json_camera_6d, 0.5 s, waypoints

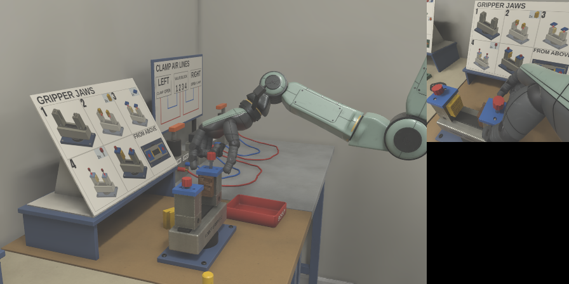R -7 57 1063, -19 94 -30, -94 -9 32, 44, tips 19 12 149, 20 99 150, 8 52 89, -13 48 79. Base. Camera 498, 1 -97 -25
{"arm": {"position": [-0.007, 0.057, 1.063], "rotation": [-0.270, -0.340, -0.901, -0.945, -0.086, 0.316], "gripper": 0.044, "thumb": [0.019, 0.012, 0.149], "index": [0.020, 0.099, 0.150], "middle": [0.008, 0.052, 0.089], "ring": [-0.013, 0.048, 0.079]}, "base": [0.000, 0.000, 0.000]}

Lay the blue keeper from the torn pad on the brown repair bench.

{"arm": {"position": [-0.007, 0.063, 1.063], "rotation": [-0.271, -0.339, -0.901, -0.944, -0.088, 0.317], "gripper": 0.030, "thumb": [0.019, 0.021, 0.149], "index": [0.020, 0.089, 0.150], "middle": [0.008, 0.052, 0.090], "ring": [-0.013, 0.048, 0.080]}, "base": [0.000, 0.000, 0.000]}
